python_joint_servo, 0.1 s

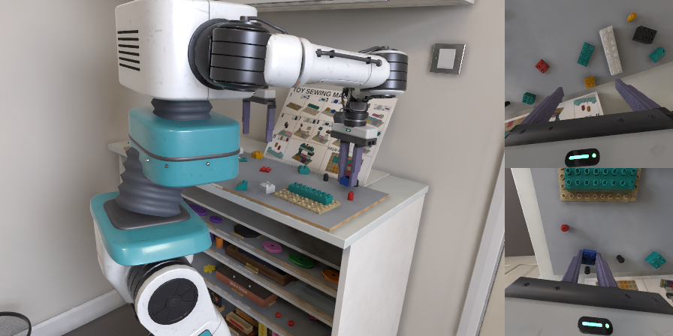R joints 87 6 -101 62 -88 78 -130, 542 -23 39, 0 0 -100, -10 100 0, 31. L joints 100 64 -108 99 -87 81 -140, 459 361 98, 0 0 -100, -10 100 0, 128. Torso joints 358. Base. Camera -243 -771 395, 50 81 -30, 86 -51 5
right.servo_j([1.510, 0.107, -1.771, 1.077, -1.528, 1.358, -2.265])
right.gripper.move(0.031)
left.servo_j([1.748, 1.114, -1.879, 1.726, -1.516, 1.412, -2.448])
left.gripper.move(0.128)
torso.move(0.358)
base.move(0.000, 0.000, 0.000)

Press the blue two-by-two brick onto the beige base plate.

right.servo_j([1.557, 0.143, -1.752, 1.159, -1.511, 1.394, -2.234])
right.gripper.move(0.000)
left.servo_j([1.749, 1.114, -1.879, 1.727, -1.516, 1.412, -2.447])
